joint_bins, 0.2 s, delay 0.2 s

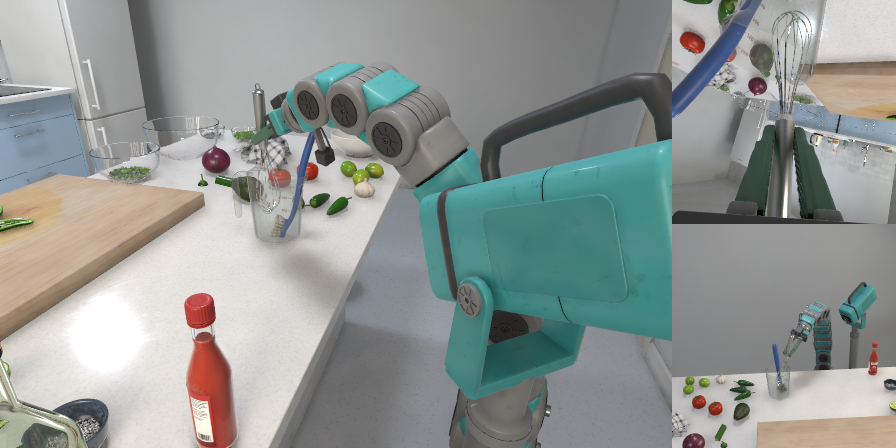R joints -35 0 1 11 -26 25 6, 543 162 1139, 89 13 -44, -22 96 -17, 19. Torso joints 205. Camera -231 435 1332, 79 -44 -42, -48 -88 2

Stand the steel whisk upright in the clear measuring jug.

131 126 127 133 128 124 133 1 128
